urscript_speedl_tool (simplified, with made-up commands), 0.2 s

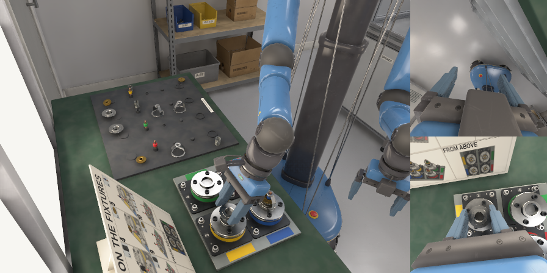R 69 611 425, -37 91 -19, -46 0 89, 48. L 462 658 492, 0 100 0, -87 0 49, 94. Base. Camera 704, 2 66 75, 100 -2 0

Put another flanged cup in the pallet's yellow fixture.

right: speedl(in_tool([-0.001, -0.001, 0.004, 0.00, 0.00, 0.00]), a=5)
right: rq_move(151)
left: speedl(in_tool([0.000, 0.000, 0.000, 0.00, 0.00, 0.00]), a=5)
left: rq_move(0)
set_base([0.000, 0.000, 0.00])
